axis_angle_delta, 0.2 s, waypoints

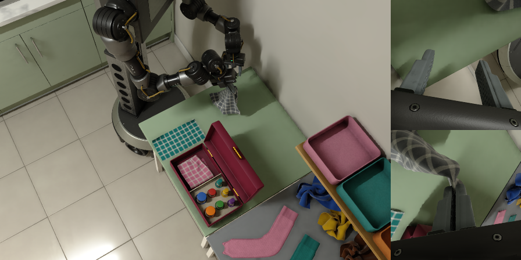R 511 -69 250, 51 8 -86, 81 28 51, 3. L 455 120 89, 22 -13 -97, -96 -23 -18, 54. Base. Camera 714 -936 1753, -16 37 -91, 89 46 3

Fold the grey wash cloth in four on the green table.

right position: 1.0 0.5 1.8; rotation: -0.36 -0.36 0.86 8.1; gripper: 0.2
left position: -0.1 0.1 0.0; rotation: -0.02 0.05 1.00 0.5
base: 0.0 0.0 0.0
